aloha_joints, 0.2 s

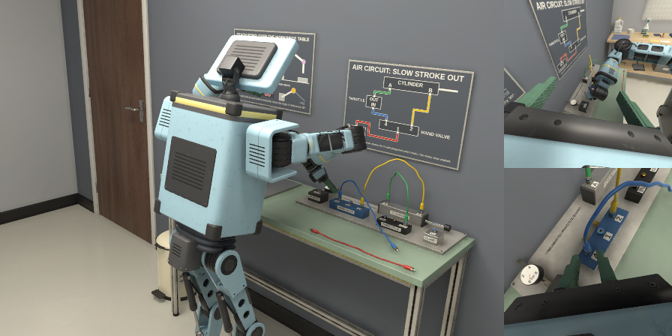R joints 103 17 -114 99 57 -97 134, 504 -153 98, 44 -51 -74, -74 -68 3, 30. L joints 80 55 -23 122 -70 66 -17, 389 159 499, 34 -88 -32, -93 -26 -26, 110. Torso joints 499. Base. Camera -1138 -1263 812, 68 66 -31, 70 -71 2
[1.400, 0.961, -0.401, 2.135, -1.230, 1.153, -0.293, 1.00, 1.796, 0.296, -1.982, 1.729, 0.989, -1.691, 2.336, 0.27, 0.499, 0.000, 0.000, 0.000]

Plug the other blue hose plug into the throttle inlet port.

[1.404, 0.958, -0.403, 2.135, -1.232, 1.154, -0.289, 1.00, 1.864, 0.360, -2.015, 1.842, 1.016, -1.639, 2.157, 0.27, 0.499, 0.000, 0.000, 0.000]
